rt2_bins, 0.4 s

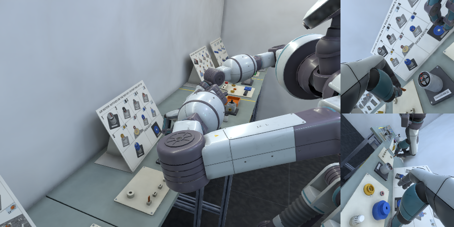R 508 -378 118, 42 -7 -90, 51 85 17, 119, tips 21 -14 152, 30 130 154, 6 130 154. L 573 -110 138, 27 41 -87, -95 25 -18, 0, tips 21 -47 153, 25 -66 155, 9 -55 79. Camera 529 755 684, 5 -90 -44, -100 -6 2

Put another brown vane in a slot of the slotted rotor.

0 128 128 128 128 128 128 0 128 128 128 128 128 128 128 128 128 122 80 117 132 127 129 255 128 128 128 128 128 128 128 128 128
